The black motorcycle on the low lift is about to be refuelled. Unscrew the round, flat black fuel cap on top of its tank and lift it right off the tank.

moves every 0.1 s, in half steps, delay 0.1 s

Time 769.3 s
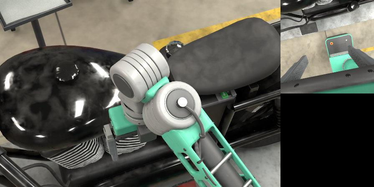C557 R494714355500600500595500531110e550692297

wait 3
R500502500e504490495
Re507482492
Re510474490
Re510474490
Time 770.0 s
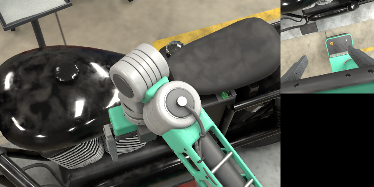C557 R494714355500600500595500531110e551689296

Re512470489
Re512466489
Re513462486
Re512460489
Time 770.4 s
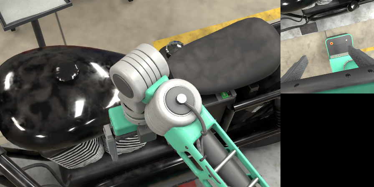C557 R494714355500600500595500531110e554682293

Re512460489
Re510460490
Re510462490
Re509462491
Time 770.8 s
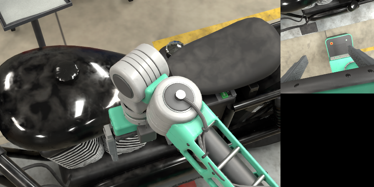C557 R494714355500600500595500531110e556675291

Re509462491
Re507462492
Re506464494
Re506466494
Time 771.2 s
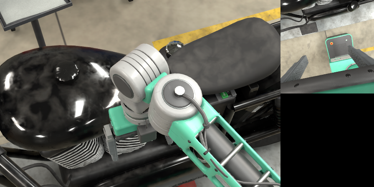C557 R494714355500600500595500531110e557667290

Re506466494
Re504466495
Re504466495
Re503468496
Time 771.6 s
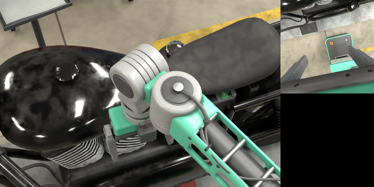C557 R494714355500600500595500531110e558660289

R500498500e503470496
Re503480496
Re501490497
Re499496498
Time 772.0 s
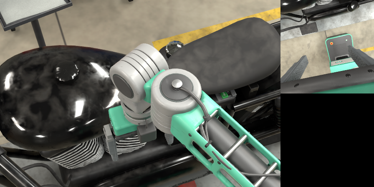C557 R494714354500600500595500531110e559656288

hold
Re499498498
Re499498498
hold
hold
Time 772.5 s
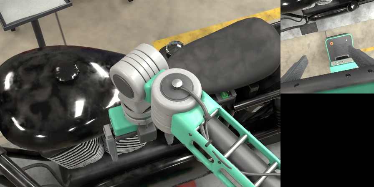C557 R494714355500600500595500531110e559656288

hold
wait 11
R492502511501510502500
R482506526501522502500
R465514549502538503500
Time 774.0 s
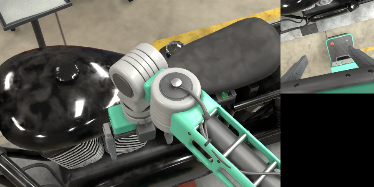C557 R493715357500600500597500525110e557655290

R453518567503554505500
R442522585505568509500
R435524593506576510500
R433528597504580511500
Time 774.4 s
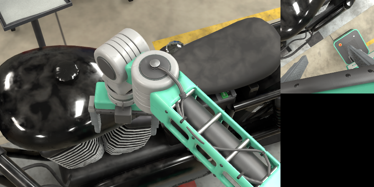C557 R482719372497600504598504482110e547657301

R433528597505580513500
R434528599505580513500
R432528600503580514500
R431530598503580517500
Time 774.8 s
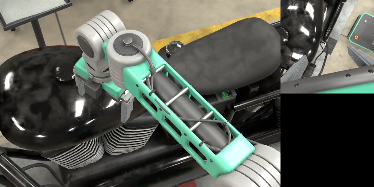C557 R469724391493599508573511433110e535662316

R432532600503580517500
R434534599501582518500
R433536597501580518500
R434538596500578521500
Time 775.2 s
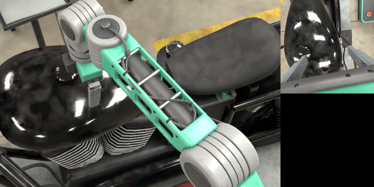C557 R456731411488598513526516405110e523674330

R434540591500576521500
R443540579499566519500
R451538568500558516500
R465530549501544513500
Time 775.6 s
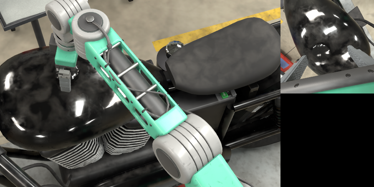C557 R445739427485597518478515404110e513692344

R478522530501528511500
R488510516501514506500
hold
hold
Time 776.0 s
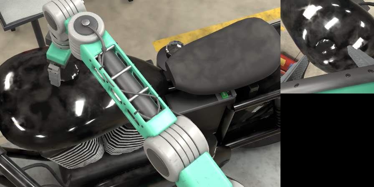C557 R442742431483596521465514407110e511699347

hold
hold
hold
R500510504500500500495
R501520506500500500487
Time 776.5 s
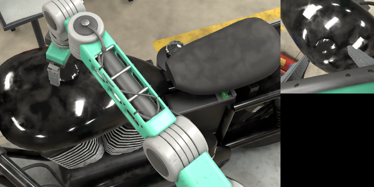C557 R442742431483596521465514407110e511699347

R500536509499500498500
R499542510499500498479
R493548513
R493546513497500499481
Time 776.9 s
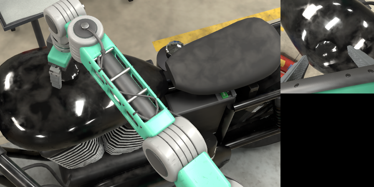C557 R442749432484597520465514407100e510702348

R494536510
R498526505500500500500
hold
hold
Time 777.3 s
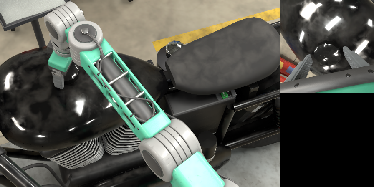C557 R441756434484597519465513407086e509706349

hold
R498502501500500500460
R500500500500500500460
R500500500500500500460
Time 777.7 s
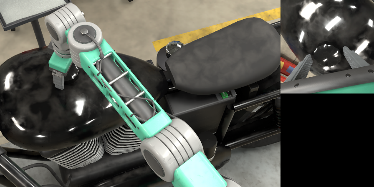C557 R441756434484597520465513407086e509706349

hold
R500498500500500500460
R500498500500500500460
R500498500500500500490
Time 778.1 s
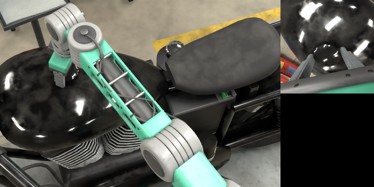C557 R441756434484597520465513407071e509706349

R500498500500500500490
R500498500500500500490
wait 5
R500498500502490499500
R500498500504476495500
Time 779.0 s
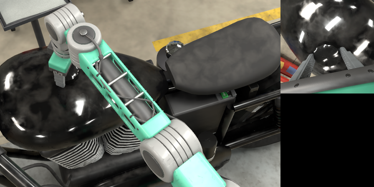C557 R441756434484597520465513407071e509706349

R500498500507454492500
R501498502513432486500
R501498502519414480500
R497500499521400479500
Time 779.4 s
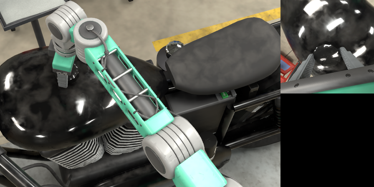C557 R441756434483597518495517402072e510708351

R497500499521394477500
R498504501518394479490
R498510508515392478490
R498510508518392479490e498514508
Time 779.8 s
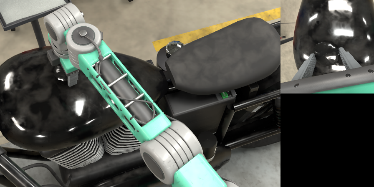C557 R441754433484597519563525427064e509707349

R495510507518392479460e497512502
R491512509520392478460e493510499
R487516510519390476460
R482518505520390478460
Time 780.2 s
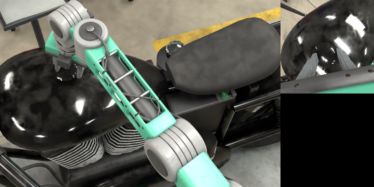C557 R444753434484597519598518490048e510708351

R478522501520390478460
R473526497520390478461
R470528496520390478500
R470530496518392479500
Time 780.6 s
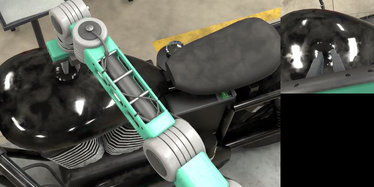C557 R445751434485597520580500561013e509708350

R478530498517392477500
R496530505515394478500
R499532507512412480500
R503532510508452489500
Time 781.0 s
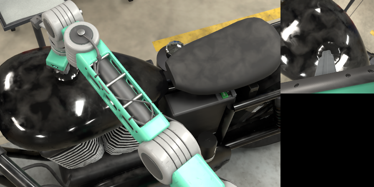C557 R440751432484597520518483597000e508708349

R504530511
R505532513499498498500
hold
hold
